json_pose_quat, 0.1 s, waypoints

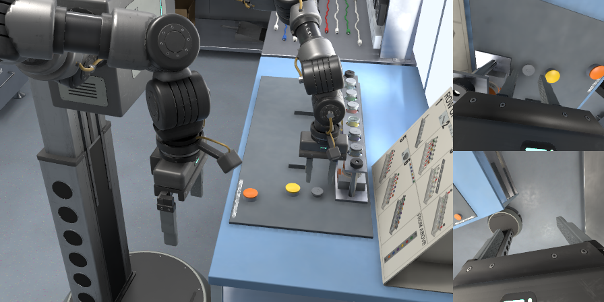R 395 -487 319, 0 0 -100, 0 -100 0, 110. L 563 -6 67, 0 0 -100, -99 -15 0, 42. Base. Camera 651 -1112 915, -23 78 -58, 96 28 0
{"right": {"position": [0.395, -0.487, 0.319], "rotation": [0.000, 1.000, 0.000, 0.000], "gripper": 0.110}, "left": {"position": [0.563, -0.006, 0.067], "rotation": [0.000, 0.757, -0.654, -0.001], "gripper": 0.042}, "base": [0.000, 0.000, 0.000]}

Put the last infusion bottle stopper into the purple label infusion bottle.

{"right": {"position": [0.394, -0.487, 0.319]}, "left": {"position": [0.564, -0.006, 0.052], "rotation": [-0.001, 0.761, -0.648, 0.002]}, "base": [0.000, 0.000, 0.001]}
